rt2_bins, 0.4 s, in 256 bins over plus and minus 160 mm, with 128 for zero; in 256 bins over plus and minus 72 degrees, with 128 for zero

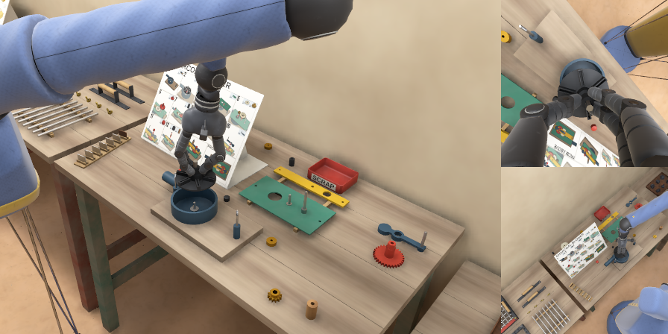R 551 -192 158, -11 9 -99, -75 65 14, 9, tips 0 -16 175, 15 15 178, -15 17 178. Base. Camera -59 -1086 889, 55 62 -56, 76 -65 4

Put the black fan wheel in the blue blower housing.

0 120 123 100 128 128 133 254 128 128 128 128 128 128 128 128 128 128 128 128
